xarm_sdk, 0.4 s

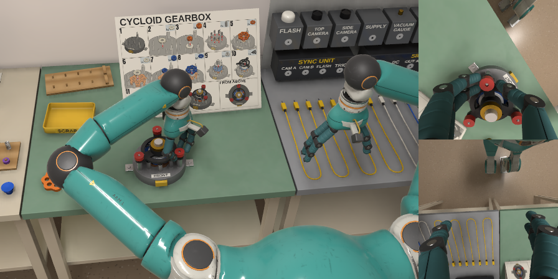R 346 -136 205, 0 0 -100, 0 100 0, 126, tips 0 -75 146, 12 74 147, -12 74 147. L 488 224 89, 3 -2 -100, -76 65 -4, 26, tips 0 22 146, 12 -21 147, -12 -21 146. Base. Camera -418 302 1081, 68 -12 -72, -13 -99 4
right.set_servo_cartesian([346.0, -135.9, 205.5, 180.0, 0.0, 180.0])
right.set_gripper_position(850)
right.move_thumb(0.0, -74.9, 145.6)
right.move_index(11.5, 73.6, 146.7)
right.move_middle(-11.5, 73.6, 146.7)
left.set_servo_cartesian([488.0, 223.6, 88.6, -177.8, 0.2, -130.4])
left.set_gripper_position(174)
left.move_thumb(0.0, 22.0, 145.7)
left.move_index(11.5, -20.8, 146.7)
left.move_middle(-11.5, -21.2, 146.3)
base.move(0.0, 0.0, 0.0)

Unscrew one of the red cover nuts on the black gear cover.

right.set_servo_cartesian([346.1, -135.9, 205.4, 180.0, 0.0, 180.0])
left.set_servo_cartesian([488.1, 223.3, 88.9, -177.8, 0.2, -129.8])
left.set_gripper_position(144)
left.move_thumb(0.0, 17.0, 145.7)
left.move_index(11.5, -16.8, 146.7)
left.move_middle(-11.5, -18.2, 146.3)
